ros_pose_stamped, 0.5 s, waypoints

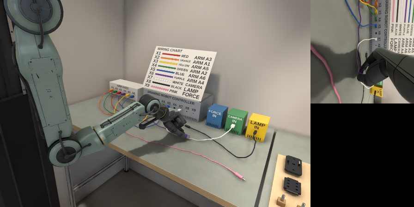R 441 395 30, 70 5 -72, -11 99 -4, 0, tips 20 44 148, 21 72 150, 8 54 76, -13 51 67. Base. Camera 514 -430 493, -24 90 -36, 96 27 4
pose: {position: {x: 0.4409, y: 0.3953, z: 0.0296}, orientation: {x: -0.057, y: 0.924, z: 0.003, w: 0.377}}
gripper: {position: 0.0000}
thumb: {thumb_x: 0.0198, thumb_y: 0.0436, thumb_z: 0.1481}
index: {index_x: 0.0214, index_y: 0.0716, index_z: 0.1496}
middle: {middle_x: 0.0084, middle_y: 0.0535, middle_z: 0.0761}
ring: {ring_x: -0.0133, ring_y: 0.0513, ring_z: 0.0674}
base: {forward: 0.0000, left: 0.0000, turn_left: 0.000}

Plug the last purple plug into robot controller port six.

pose: {position: {x: 0.4414, y: 0.3908, z: 0.0430}, orientation: {x: 0.157, y: 0.938, z: -0.036, w: 0.308}}
thumb: {thumb_x: 0.0215, thumb_y: 0.0607, thumb_z: 0.1426}
index: {index_x: 0.0244, index_y: 0.0550, index_z: 0.1441}
middle: {middle_x: 0.0084, middle_y: 0.0536, middle_z: 0.0762}
ring: {ring_x: -0.0133, ring_y: 0.0511, ring_z: 0.0675}
